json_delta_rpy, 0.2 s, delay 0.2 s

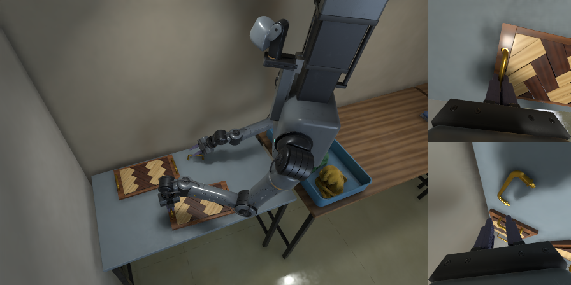R 481 -146 81, 73 7 -68, -57 61 -55, 28. L 518 227 78, 0 1 -100, -89 -46 -1, 9. Camera 245 831 1305, 8 -66 -75, -99 -16 4

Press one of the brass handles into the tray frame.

{"right": {"position": {"x": -0.7, "y": -6.9, "z": -3.1}, "rotation": {"roll": 2.0, "pitch": 5.8, "yaw": -4.7}}, "left": {"position": {"x": 0.7, "y": -0.1, "z": -1.9}, "grip": 0.00}}
